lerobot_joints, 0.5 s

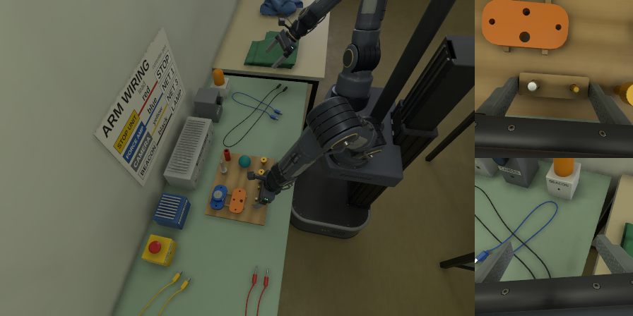R joints 65 8 42 130 58 15 70, 432 -273 186, 64 30 -71, 42 -91 0, 110. L joints 28 28 -7 129 2 -7 141, 376 353 25, 38 1 -93, 0 -100 -1, 94. Torso joints 505. Base. Camera 290 758 982, 19 -49 -85, -97 -22 -8
{"right_j1.pos": 65.0, "right_j2.pos": 7.9, "right_j3.pos": 42.4, "right_j4.pos": 130.1, "right_j5.pos": 57.9, "right_j6.pos": 14.6, "right_j7.pos": 70.0, "right_grip.pos": 100, "left_j1.pos": 27.6, "left_j2.pos": 28.2, "left_j3.pos": -7.4, "left_j4.pos": 129.4, "left_j5.pos": 1.8, "left_j6.pos": -7.0, "left_j7.pos": 141.0, "left_grip.pos": 85, "t1.pos": 505.4, "forward.pos": 0.0, "left.pos": 0.0, "turn_left.pos": 0.0}

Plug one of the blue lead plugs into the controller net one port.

{"right_j1.pos": 57.2, "right_j2.pos": 10.9, "right_j3.pos": 40.2, "right_j4.pos": 129.5, "right_j5.pos": 54.2, "right_j6.pos": 6.6, "right_j7.pos": 78.7, "right_grip.pos": 88, "left_j1.pos": 25.1, "left_j2.pos": 23.5, "left_j3.pos": -9.2, "left_j4.pos": 130.3, "left_j5.pos": 2.7, "left_j6.pos": -2.8, "left_j7.pos": 140.5, "left_grip.pos": 96, "t1.pos": 505.5, "forward.pos": 0.1, "left.pos": 0.0, "turn_left.pos": 0.0}
